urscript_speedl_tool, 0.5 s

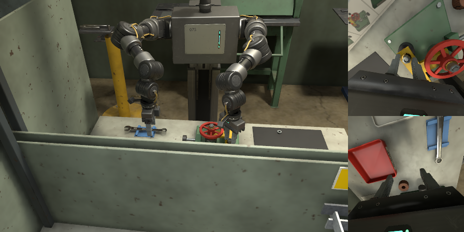R -139 870 1076, 0 100 0, 14 0 99, 72. L 211 901 1017, 0 100 0, -58 0 81, 31. Camera 1019, -2 60 80, 100 4 0

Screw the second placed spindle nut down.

speedl(in_tool([0.000, 0.000, 0.000, 0.00, 0.00, 0.00]), a=5) # right
rq_move(88) # right
speedl(in_tool([0.001, 0.000, 0.001, 0.00, -0.01, -2.23]), a=5) # left
rq_move(183) # left
